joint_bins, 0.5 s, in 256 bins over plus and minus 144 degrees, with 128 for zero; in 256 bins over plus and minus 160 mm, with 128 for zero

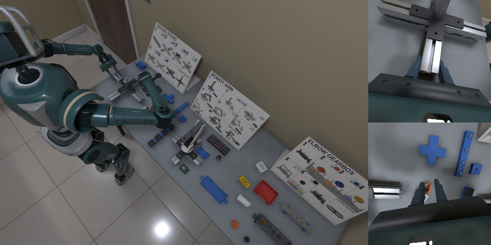R joints 69 54 -89 110 -121 81 53, 444 -258 103, 18 -15 -97, 11 -98 17, 24. L joints 53 36 -79 67 -61 61 -94, 470 114 24, -16 -72 -68, -98 22 0, 40. Torso joints 464. Base. Camera -97 -740 1158, 41 20 -89, 53 -85 5

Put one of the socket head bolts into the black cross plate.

125 141 124 125 124 110 89 55 128 128 128 128 128 128 128 64 128 128 128 128
